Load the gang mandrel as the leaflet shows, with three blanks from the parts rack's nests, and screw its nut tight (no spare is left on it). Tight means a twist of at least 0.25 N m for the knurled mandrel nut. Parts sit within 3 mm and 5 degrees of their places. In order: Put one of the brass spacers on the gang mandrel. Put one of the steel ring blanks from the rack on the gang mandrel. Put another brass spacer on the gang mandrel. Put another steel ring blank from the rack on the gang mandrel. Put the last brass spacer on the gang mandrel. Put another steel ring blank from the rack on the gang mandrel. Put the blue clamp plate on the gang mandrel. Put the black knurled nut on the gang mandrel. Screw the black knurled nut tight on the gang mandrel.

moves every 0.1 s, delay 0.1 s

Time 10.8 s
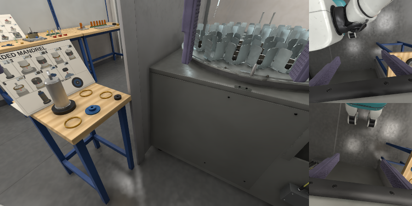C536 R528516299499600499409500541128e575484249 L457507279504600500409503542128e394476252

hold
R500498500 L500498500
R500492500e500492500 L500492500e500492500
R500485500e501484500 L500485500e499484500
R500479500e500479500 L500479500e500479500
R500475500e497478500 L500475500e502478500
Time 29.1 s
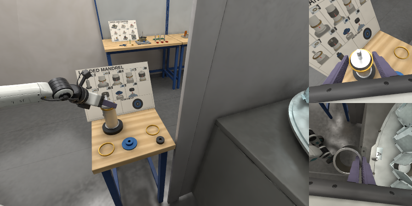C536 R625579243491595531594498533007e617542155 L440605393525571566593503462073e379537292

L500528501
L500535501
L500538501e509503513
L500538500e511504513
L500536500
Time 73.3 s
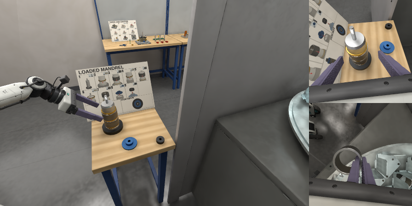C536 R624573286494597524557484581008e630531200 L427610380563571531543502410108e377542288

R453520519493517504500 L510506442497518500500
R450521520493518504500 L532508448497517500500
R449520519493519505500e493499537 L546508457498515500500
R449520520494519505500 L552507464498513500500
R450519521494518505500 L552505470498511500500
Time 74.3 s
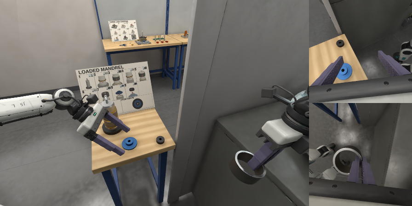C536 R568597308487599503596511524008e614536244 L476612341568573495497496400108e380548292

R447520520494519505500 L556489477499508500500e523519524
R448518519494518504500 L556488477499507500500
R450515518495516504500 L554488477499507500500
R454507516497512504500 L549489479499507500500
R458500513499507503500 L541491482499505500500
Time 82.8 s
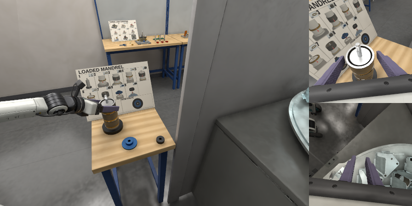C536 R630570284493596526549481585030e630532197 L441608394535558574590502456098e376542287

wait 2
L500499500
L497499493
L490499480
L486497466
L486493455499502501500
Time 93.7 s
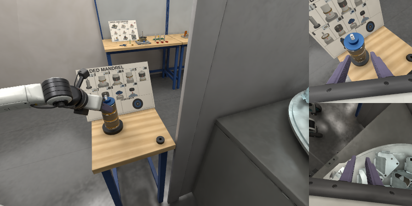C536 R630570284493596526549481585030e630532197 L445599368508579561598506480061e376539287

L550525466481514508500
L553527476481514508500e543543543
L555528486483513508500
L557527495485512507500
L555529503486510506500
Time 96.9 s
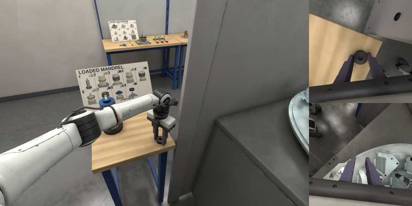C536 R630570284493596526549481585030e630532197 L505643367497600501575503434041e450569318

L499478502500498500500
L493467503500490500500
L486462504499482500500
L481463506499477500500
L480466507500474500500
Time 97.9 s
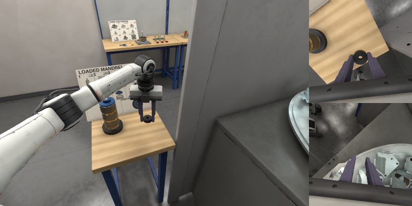C536 R630570284493596526549481585030e630532197 L487607373498600499600502510041e436557323

L478470510500474501500
L479470508500474501500
L479470507500473500500e487479502
L477471507500473500500e485474502
L475474508499474500500e485474500
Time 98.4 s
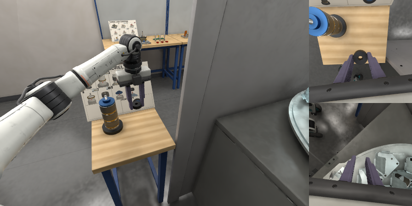C536 R630571284493596526549481585030e630532197 L476593377498600498584502554041e429547324

L474480509499474500500e486477499
L473485510500474500500e487485498
L472489511500474500500
L471493511500474501500
L470499511500474501500
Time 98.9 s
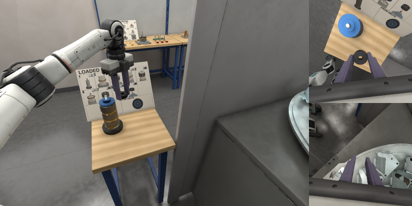C536 R630570284493596526549481585030e630532197 L462585383500600496547503588041e423539323

L470502511500474500500
L469503511501474500500
L470503511501474501500
L473503510500477500500
L478502508500482500500
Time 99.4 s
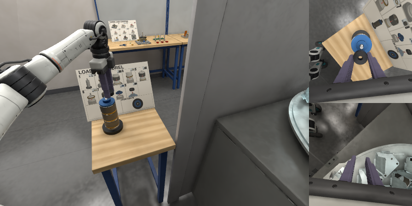C536 R630570284493596526549481585030e630532197 L446587390502600497500503600041e420538322

L487501505500490501500
hold
L501499500501500500500
hold
hold
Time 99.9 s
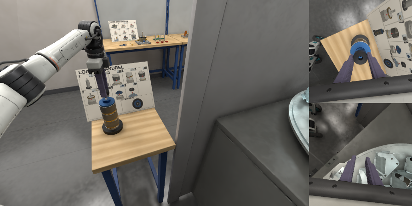C536 R630570284493596526549481585030e630532197 L443587391501600498490502600041e419538322

L500503500499499500500
L500505500499497500500
L500505500500489501500
L500505500500480501500
L500505500500475500500
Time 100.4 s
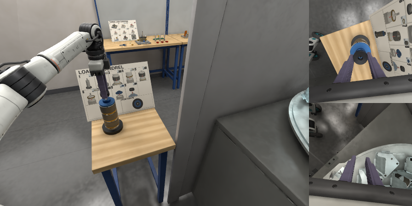C536 R630570284493596526549481585030e630532197 L443589391501600497473503596041e420539322

L500504500500475500500
L500503500500478500500
L500502500500481500500
L500501500500489500500
hold
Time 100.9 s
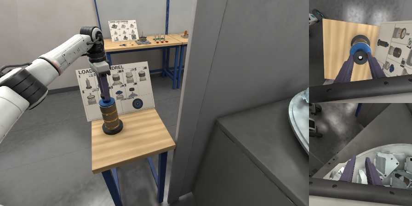C536 R630570284493596526549481585030e630532197 L443591392502600498440503580041e420541322

hold
L500502500
L500504500500504500500
L500503500500522500500
L499501500500541500500
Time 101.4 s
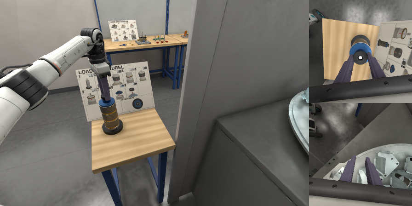C536 R630570284493596526549481585030e630532197 L443592392502600498452503588041e420541322

L499501500499549500500
L499501500499551500500
L499501500499551500500
L499501501499551500500
L499501501499551500500
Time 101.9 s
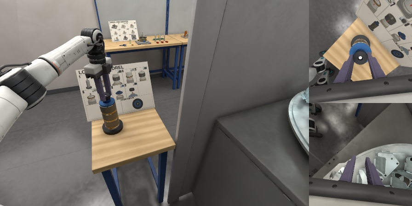C536 R630570284493596526549481585030e630532197 L442592390499600497546503589041e419540322

L499501501499551500500
L499501502499551500500
L499501502499551501500
L499501502500551501500
L499501502500551501500
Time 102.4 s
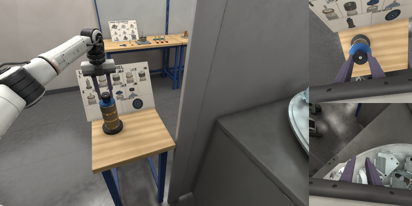C536 R630570284493596526549481585030e630532197 L440593390497600498599503511041e418539322

L500501503500551501500
L500501503500551501500
L501501503500551501500
L501501502500551500500
L501501502500551500500
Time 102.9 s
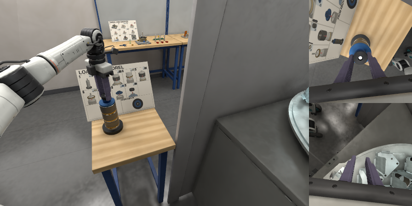C536 R630570284493596526549481585030e630532197 L439593391496600501556503417041e418538322

L502501502500552500500
L502501502500552500500
L502500501500551500500
L502500501500551500500
L502501500499551500500
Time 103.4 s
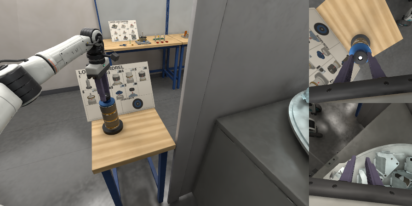C536 R630570284493596526549481585030e630532197 L439593393499600504462503408041e417538321

L502500500499551500500
L502500500499552500500
L502500499499552500500
L502500499499551500500
L502500499499551500500
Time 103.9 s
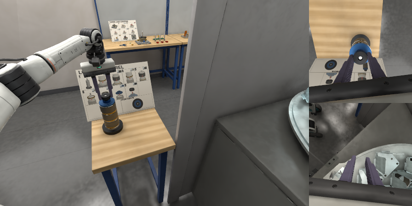C536 R630570284493596526549481585030e630532197 L441593394503600503404503472041e417537321

L501500498499548500500
L501500498499529501500
L500500498499510501500
hold
hold
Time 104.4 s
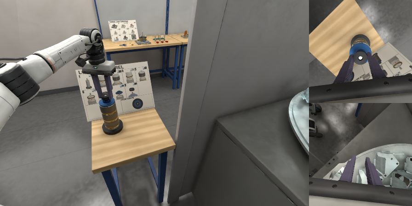C536 R630570284493596525549481585030e630532197 L442593393504600502402503518041e417537321

L500501498499499501514
L500500498499499501513
hold
hold
L500500500
L500501500
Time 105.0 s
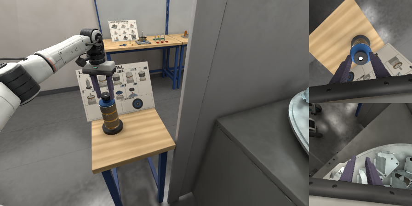C536 R630570284493596526549481585030e630532197 L442593393503600501402503517054e417537321

L500501500500496500500
L500501500500475500500
L500501500500453500500
L500500500500444500500
L500499500500442500500
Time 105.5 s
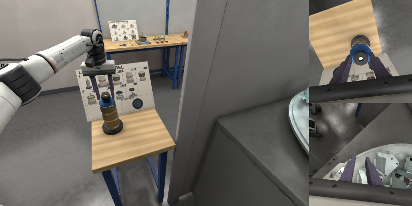C536 R630570284493596526549481585030e630532197 L441593394502600502409503459054e418537321

L500500500501442500500
L500500500501442500500
L500500500501442500500
L500500500500442500500
L500500500500442500500
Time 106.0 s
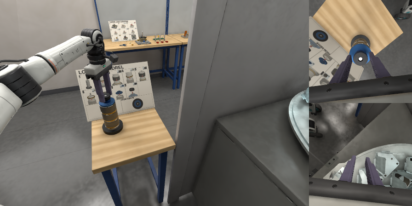C536 R630570284493596526549481585030e630532197 L439593393498600503498503400054e418538321

L500500500501442500500
L500500500501442500500
L500500500500442500500
L500500500500442500500
L500500500501442500500
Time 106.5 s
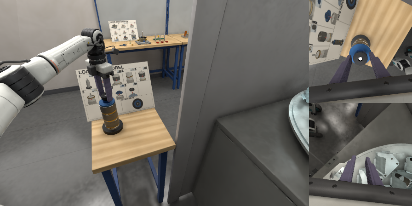C536 R630570284493596526549481585030e630532197 L440593391496600500589504455054e419538322

L500500499501442500500
L500500500500442500500
L500500500500442500500
L501500500500443500500
L500500500500443501500
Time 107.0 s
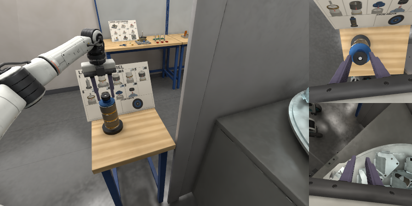C536 R630570284493596526549481585030e630532197 L441593390498600496580504560054e419539322

L500500500500442501500
L500501500501442500500
L500501500501442500500
L500500500500442500500
L501499500500442500500
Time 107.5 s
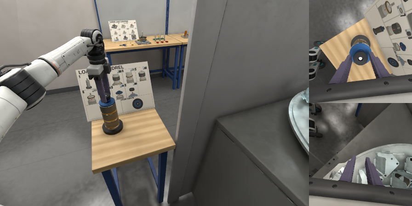C536 R630570284493596526549481585030e630532197 L443593391502600497480503598054e419540322

L500500500500442500500
L499500500500446500500
L500500500500467500500
L500500500500489500500
hold
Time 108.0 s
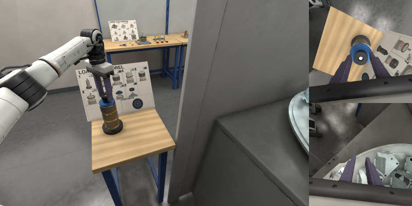C536 R630570284493596526549481585030e630532197 L443593392503600499419503558054e419541322

hold
L500500500500501500479
hold
L500500500500500500500
hold
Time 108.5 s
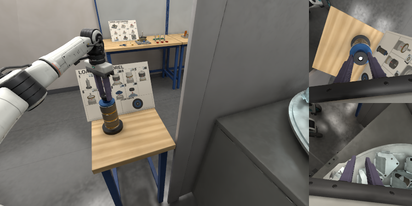C536 R630570284493596526549481585030e630532197 L443593393503600499419503559041e419541322

L501500499500504500500
L501500499500523500500
L501500499499544500500
L501500499499553500500
L501500499499554500500
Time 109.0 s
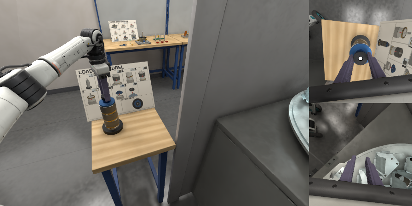C536 R630570284493596526549481585030e630532197 L443593392502600497462503593041e419541322

L501500499499554500500
L501500499499554500500
L501500499499554500500
L501500499499554500500
L501500499499554500500
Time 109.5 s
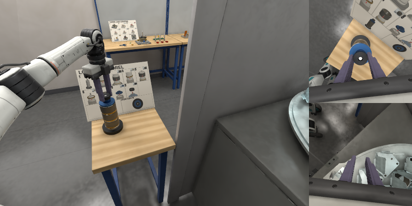C536 R630570284493596526549481585030e630532197 L442593390499600497561503579041e418540321

L501499500499554501500
L501499500499554501500
L501499500499554501500
L501499500499554501500
L501499500499554501500
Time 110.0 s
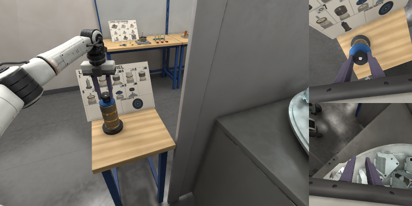C536 R630570284493596526549481585030e630532197 L440593390496600499599504488041e418539321

L501499500499554501500
L501499500500554501500
L501499500500554500500
L502500500500555500500
L502499500500555500500
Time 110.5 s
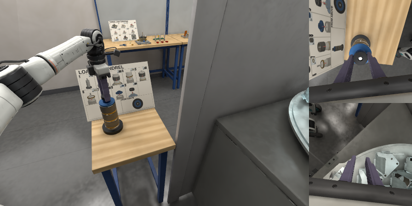C536 R630570284493596526549481585030e630532197 L439593392497600503539504408041e417538321

L502499500500554500500
L502499500499554500500
L502499500499554500500
L502499500499554500500
L502499499499554500500
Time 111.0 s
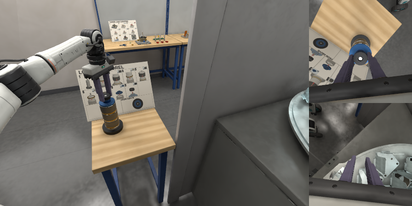C536 R630570284493596526549481585030e630532197 L440593393500600504440503420041e417537321

L502499499499554500500
L502499499499554500500
L502499499499554500500
L501499499499551500500
L501499499499531501500
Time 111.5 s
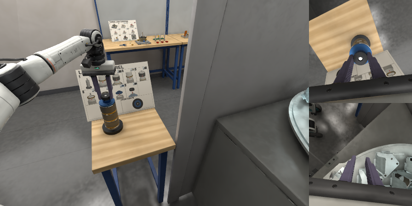C536 R630570284493596525549481585030e630532197 L442593393503600501401503515041e417537321

L501499499499510501500
hold
L501499499500500500500
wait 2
L501499499500500500514
L501499499500499500513
hold
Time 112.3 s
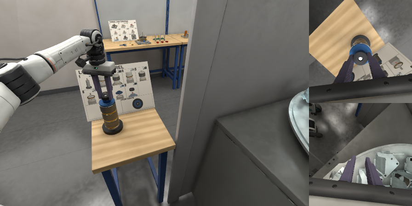C536 R630570284493596526549481585030e630532197 L443593393504600501402503519055e417537321

hold
hold
hold
L500500500500496500500
L500500500500475501500
L500500500500453501500
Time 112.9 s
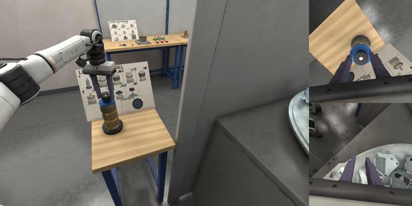C536 R630570284493596526549481585030e630532197 L442593393503600501401503510054e417537321

L500500500500444500500
L500500500501442500500
L500501500501442500500
L500501500500442500500
L499500500500442500500
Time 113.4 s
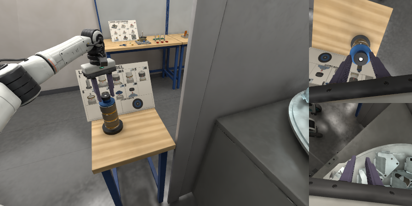C536 R630570284493596526549481585030e630532197 L440593393500600503444503417054e418537321

L500500500501442500500
L500500500501442500500
L500499500501443500500
L501499500501443500500
L500500500500442500500
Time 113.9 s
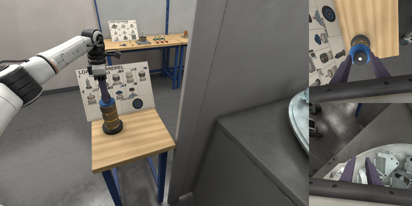C536 R630570284493596526549481585030e630532197 L439593392496600502550504413054e418538321

L500501500500442500500
L500501500501442500500
L500500500501442500500
L500499500500442500500
L500500500500442500500
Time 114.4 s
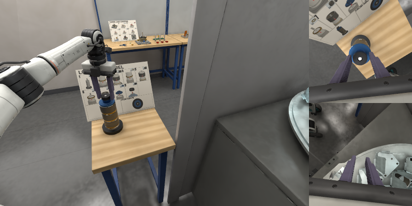C536 R630570284493596526549481585030e630532197 L440593390496600498600504508054e419539322

L500500500500442500500
L500500500500442500500
L501500500501442501500
L500500500500442501500
L499500500500442500500
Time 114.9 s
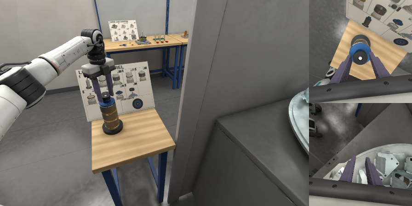C536 R630570284493596526549481585030e630532197 L443593390499600496536504593054e419540322

L500500500500442500500
L500500500500443500500
L500500500500443500500
L500500500500446501500
L500500500500467501500
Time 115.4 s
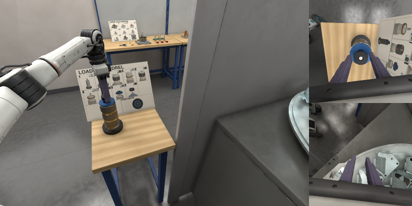C536 R630570284493596526549481585030e630532197 L443593392503600498433504574054e419541322

L500500500500489500500
hold
hold
L500500500500500500479
hold
hold
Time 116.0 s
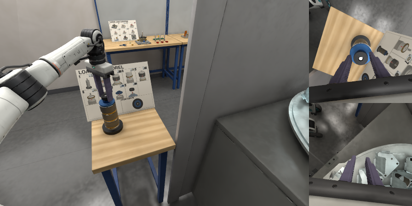C536 R630570284493596526549481585030e630532197 L443593392503600498419503559054e419541322

hold
hold
hold
L501500499500504500500
L501500499500524500500
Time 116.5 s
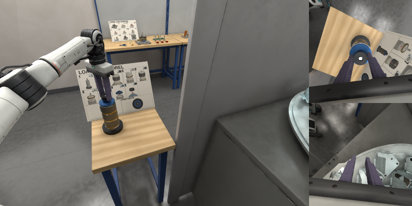C536 R630570284493596526549481585030e630532197 L443593392503600499421503561041e419541322

L501500499500544499500
L501500499500552499500
L501500499499554500500
L500500499499555500500
L500500499499555500500
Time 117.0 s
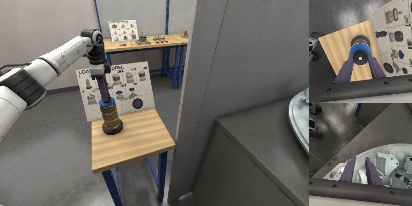C536 R630570284493596526549481585030e630532197 L443593391500600497504503600041e418540322

L500500499499554500500
L501500499499554500500
L501500499499554500500
L501500499499553500500
L500500499499553501500
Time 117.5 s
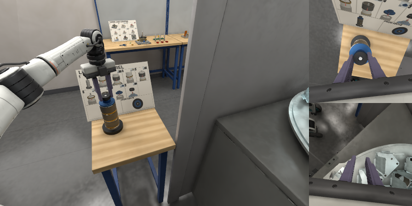C536 R630570284493596526549481585030e630532197 L441593390498600498588503547041e418539321

L500501499499554501500
L500501500499554501500
L501501500499554501500
L501501500499554501500
L501501500499554501500
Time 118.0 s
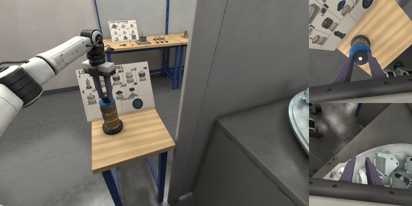C536 R630570284493596526549481585030e630532197 L439593391496600501585503448041e418538321

L501500500500554501500
L501500500500554500500
L501500500500554500500
L501500500500554500500
L501500500500554500500
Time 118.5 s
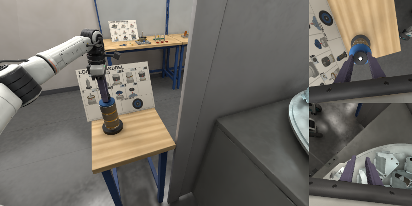C536 R630570284493596526549481585030e630532197 L439593393498600503498503400041e417538321

L501501500500554500500
L501500500499554500500
L501500499499554500500
L501500499499554500500
L501500499499554500500
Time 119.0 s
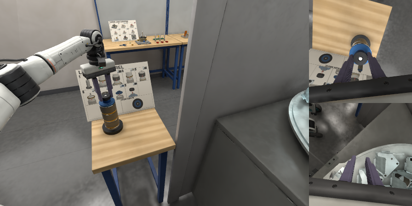C536 R630570284493596526549481585030e630532197 L441594394502600503413503451041e417537321

L501500499499554500500
L501500499499550500500
L501500499499531501500
hold
hold
